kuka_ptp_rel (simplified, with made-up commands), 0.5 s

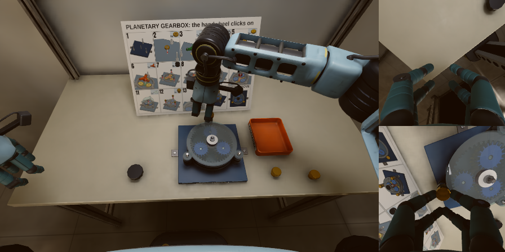R joints 87 24 -90 91 -93 88 83, 478 -52 94, 0 1 -100, -96 28 0, 19, tips 18 -15 130, 19 20 130, -19 6 128, -19 -3 128. L joints 117 109 -110 139 -91 100 -99, 290 371 134, 0 0 -100, -65 -76 0, 28, tips 19 22 131, 19 -23 131, -19 -22 131, -19 21 131. Torso joints 700. Base. Head -1 56. Camera 125 1 538, 56 -1 -83, -2 -100 0

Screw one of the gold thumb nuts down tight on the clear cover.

R: PTP_REL {A1 -0.12, A2 0.11, A3 0.17, A4 -0.25, A5 -0.01, A6 0.11, A7 5.24}
R: GRIP(3.8)
L: PTP_REL {A1 0.00, A2 0.12, A3 0.03, A4 0.03, A5 -0.02, A6 0.03, A7 -0.08}
L: GRIP(28.3)
